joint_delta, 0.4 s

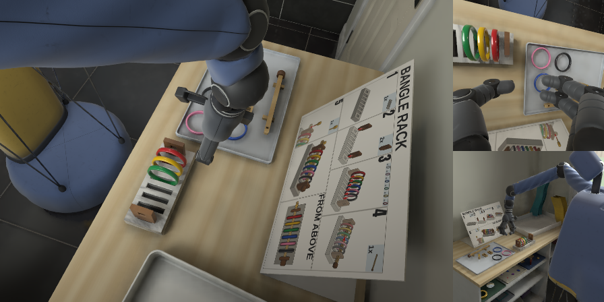R joints 105 31 -121 94 -57 30 61, 770 -115 118, -23 26 -94, -3 96 28, 45, tips 0 -36 159, 15 32 160, -15 32 160. Torso joints 706. Base. Camera 900 -469 678, -13 48 -86, 93 36 6

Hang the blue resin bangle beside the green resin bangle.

R522440465486504486366491t500504500i500496500m500496500 B500500500
